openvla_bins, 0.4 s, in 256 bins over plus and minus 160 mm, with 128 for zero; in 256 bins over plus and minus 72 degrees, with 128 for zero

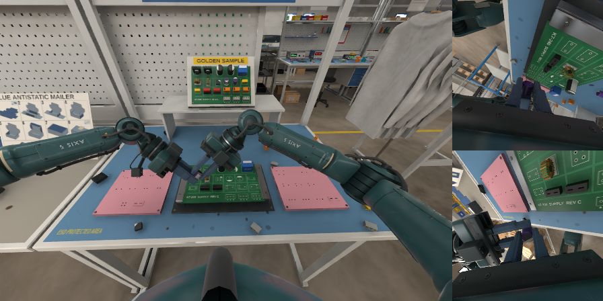R -80 67 447, -69 67 27, 72 62 30, 20. L -97 81 454, 72 62 30, -3 -40 91, 20. Base. Camera 479, 0 -78 -63

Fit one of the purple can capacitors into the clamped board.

128 128 128 128 128 128 0 128 128 128 128 128 128 75 128 128 128
